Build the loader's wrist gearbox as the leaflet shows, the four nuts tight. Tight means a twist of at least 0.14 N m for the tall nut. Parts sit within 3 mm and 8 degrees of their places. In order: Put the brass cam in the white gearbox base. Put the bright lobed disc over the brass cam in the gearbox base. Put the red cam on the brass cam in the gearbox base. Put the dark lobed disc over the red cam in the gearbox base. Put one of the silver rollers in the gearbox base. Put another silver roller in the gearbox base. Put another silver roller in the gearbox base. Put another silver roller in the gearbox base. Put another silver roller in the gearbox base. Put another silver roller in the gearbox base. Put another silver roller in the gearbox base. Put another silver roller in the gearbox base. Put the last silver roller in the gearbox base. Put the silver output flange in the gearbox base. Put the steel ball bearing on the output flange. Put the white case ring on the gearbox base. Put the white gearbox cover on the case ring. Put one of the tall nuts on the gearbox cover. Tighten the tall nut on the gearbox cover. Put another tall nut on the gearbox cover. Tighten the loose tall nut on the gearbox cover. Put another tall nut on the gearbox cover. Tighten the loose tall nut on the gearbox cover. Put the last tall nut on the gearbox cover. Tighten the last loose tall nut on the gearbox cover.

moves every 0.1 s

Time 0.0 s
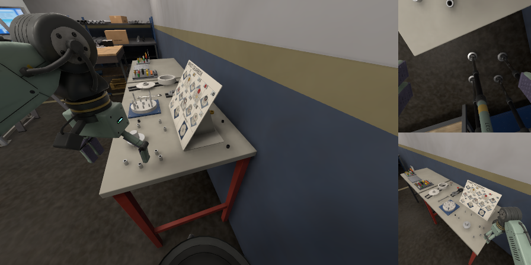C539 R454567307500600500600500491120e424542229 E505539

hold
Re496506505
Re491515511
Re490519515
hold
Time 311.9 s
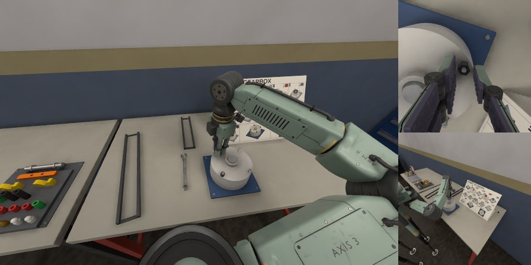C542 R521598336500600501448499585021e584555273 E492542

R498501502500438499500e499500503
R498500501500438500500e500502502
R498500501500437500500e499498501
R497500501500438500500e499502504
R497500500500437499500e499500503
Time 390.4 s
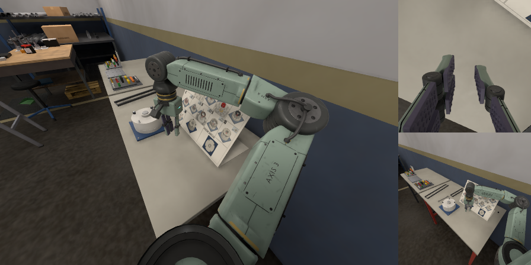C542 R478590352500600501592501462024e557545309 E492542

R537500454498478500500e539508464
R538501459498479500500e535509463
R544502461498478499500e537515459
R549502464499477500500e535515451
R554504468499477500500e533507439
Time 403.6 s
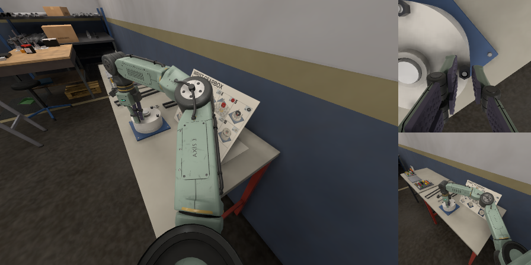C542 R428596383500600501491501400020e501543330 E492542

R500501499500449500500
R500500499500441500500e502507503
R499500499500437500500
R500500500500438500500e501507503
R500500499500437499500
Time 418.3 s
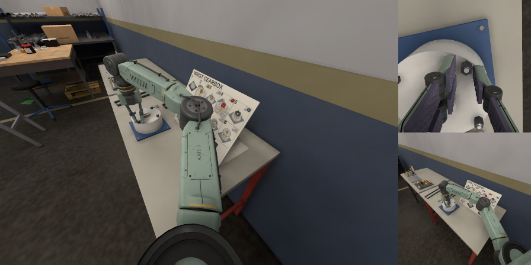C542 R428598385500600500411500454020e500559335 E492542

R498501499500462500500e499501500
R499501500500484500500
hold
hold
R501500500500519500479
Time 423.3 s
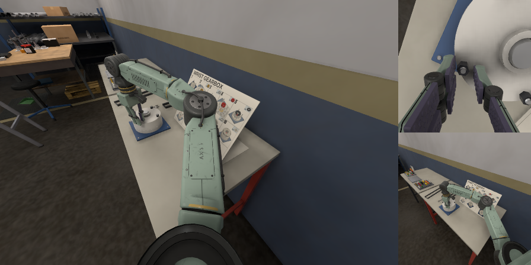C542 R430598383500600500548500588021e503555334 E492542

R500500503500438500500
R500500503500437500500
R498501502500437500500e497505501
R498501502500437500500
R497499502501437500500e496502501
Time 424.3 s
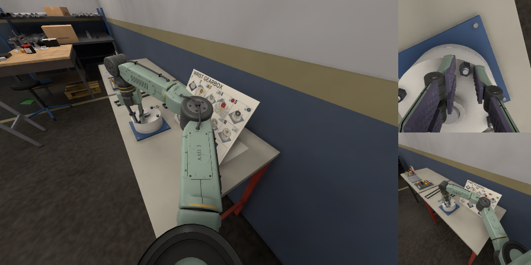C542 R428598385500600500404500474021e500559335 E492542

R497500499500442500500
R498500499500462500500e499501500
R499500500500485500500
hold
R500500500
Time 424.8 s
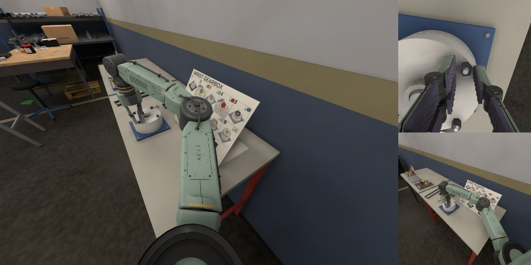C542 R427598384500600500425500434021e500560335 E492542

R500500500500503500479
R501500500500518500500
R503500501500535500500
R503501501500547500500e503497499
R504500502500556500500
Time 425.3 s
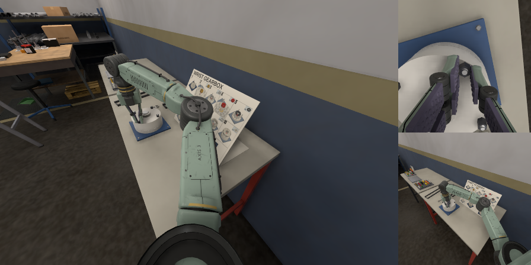C542 R428598385500600500402500479012e500559335 E492542

R504500501500558500500e504496499
R504500501500559500500e505497499
R504500500500560500500e505495499
R504500500500560500500e505497499
R503500499500558499500e502496499
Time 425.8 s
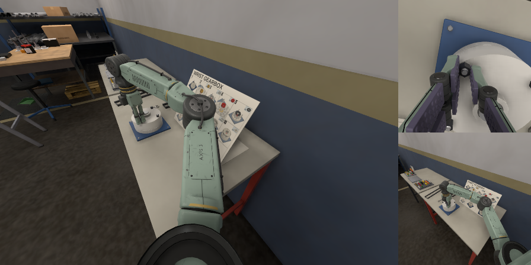C542 R429598384499600500433500574012e502558335 E492542

R503500499500559499500
R502501499500559500500e503495499
R502501499500559500500
R501501498500559500500e503494498
R501501498500560500500
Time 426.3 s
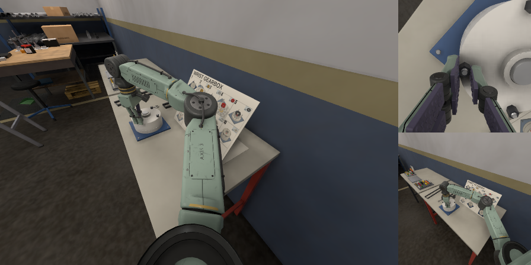C542 R429598383500600500521500598012e504556334 E492542

R500501498499559500500e501494498
R500501498499560500500
R499501498500559500500e500494498
R499501498500558500500
R499501499499559500500e498493498
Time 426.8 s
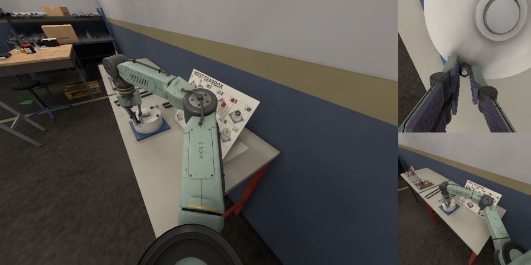C542 R429598382500600501598500521012e504553333 E492542

R499500499499559500500
R498500500500559500500e497492498
R498500501500559500500
R498500501500560500500e496492497
R499499502500557500500
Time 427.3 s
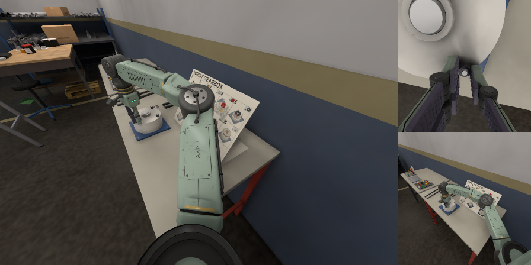C542 R428598382500600500574500433013e502549332 E492542

R499499501500543500500
R500500499500482500500e501502501
hold
hold
R500500500
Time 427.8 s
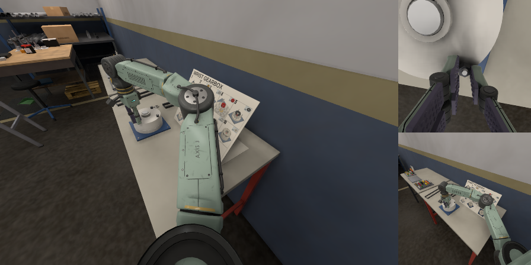C542 R428598382500600501572500431013e502549332 E492542

hold
R500500500500503500500
R500500500500508500500
R499500500499510500500
hold
R500500500500503500500
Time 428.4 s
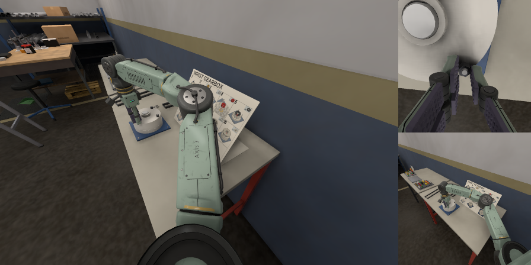C542 R427598382500600500565500424013e501549332 E492542

hold
hold
R500500500500500500532
hold
hold
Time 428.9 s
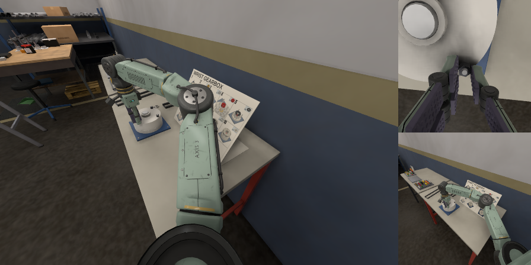C542 R427598382500600500565500424017e501549332 E492542

hold
hold
hold
hold
hold
R500498500
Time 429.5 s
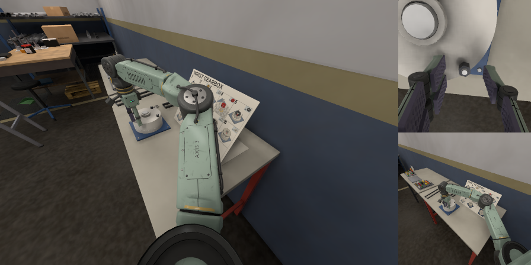C542 R427598382500600500565500424045e501549332 E492542

R500494499
R500485498
R501472496500498500500
R503464489500492500500e501482493
R507467478500483500500e513480491
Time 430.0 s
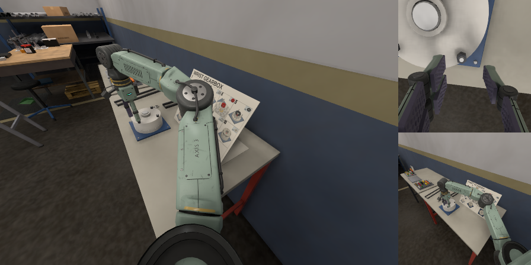C542 R428590381500600500566500425045e501545330 E492542

R510477465500474500500e525485492
R513490454500465500500e534493494
R514497446500460500500e538497494
R515499443499457500500e535501495
R514499446499460500500e528504496
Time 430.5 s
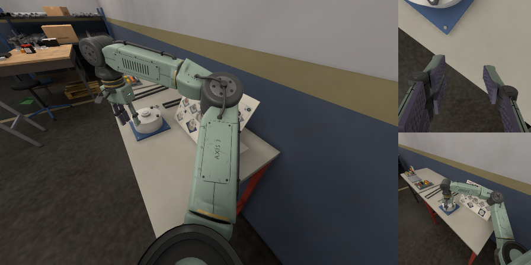C542 R433582360499600502596501471045e518540327 E492542

R511501456499467499500e520506498
R509502469499476499500e513505499
R506501480498485500500
R505501490498493500500
hold
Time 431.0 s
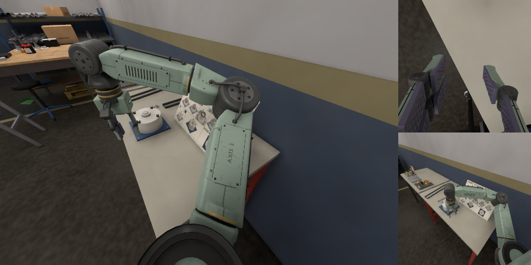C542 R438582342499600501599501517045e525542326 E492542

hold
hold
hold
hold
hold
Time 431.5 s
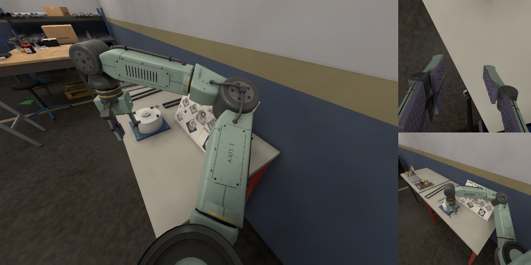C542 R439582342500600500598501517045e525542326 E492542

hold
hold
hold
hold
hold
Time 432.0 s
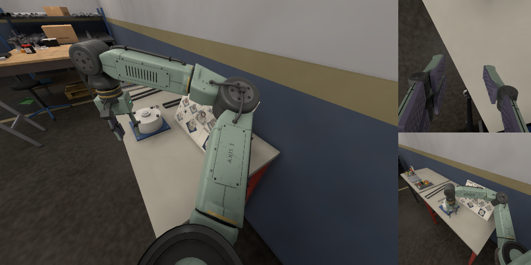C542 R439582342500600500598500517045e525542326 E492542

done
